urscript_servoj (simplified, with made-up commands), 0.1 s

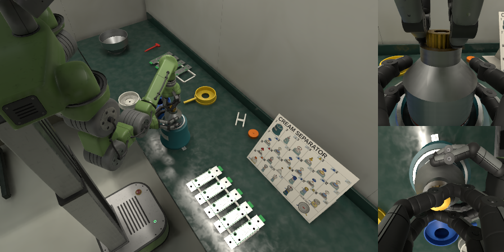R joints -33 -7 72 43 123 143 -15, 449 45 1034, -3 -2 -100, -99 15 2, 0, tips 20 10 139, 18 12 145, -18 -4 141, -18 -8 147. L joints -45 -33 13 95 69 44 5, 448 40 976, 98 -14 -10, -14 -99 0, 72, tips 18 44 146, 18 -45 147, -18 -50 146, -18 50 146. Torso joints 840. Base. Camera 58 -735 1919, 34 54 -77, 83 -55 -2
right: servoj([-0.5812, -0.1151, 1.2599, 0.7496, 2.1542, 2.4986, -0.2577])
right: rq_move(255)
right: set_thumb([0.020, 0.010, 0.139])
right: set_index([0.018, 0.012, 0.145])
right: set_middle([-0.018, -0.004, 0.141])
right: set_ring([-0.018, -0.008, 0.147])
left: servoj([-0.7933, -0.5758, 0.2342, 1.6548, 1.2035, 0.7639, 0.0910])
left: rq_move(109)
left: set_thumb([0.018, 0.044, 0.146])
left: set_index([0.018, -0.045, 0.147])
left: set_middle([-0.018, -0.050, 0.146])
left: set_ring([-0.018, 0.050, 0.146])
set_torso([0.840])
set_base([0.000, 0.000, 0.0000])

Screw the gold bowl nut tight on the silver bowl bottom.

right: servoj([-0.5784, -0.1062, 1.2563, 0.7431, 2.1487, 2.5033, -0.2480])
right: set_thumb([0.018, 0.021, 0.131])
right: set_index([0.018, -0.027, 0.121])
right: set_middle([-0.018, -0.027, 0.124])
right: set_ring([-0.018, 0.032, 0.119])
left: servoj([-0.8080, -0.5730, 0.2362, 1.6504, 1.2086, 0.7940, 0.0749])
left: rq_move(110)
left: set_index([0.018, -0.044, 0.147])
left: set_middle([-0.018, -0.044, 0.147])
left: set_ring([-0.018, 0.043, 0.146])
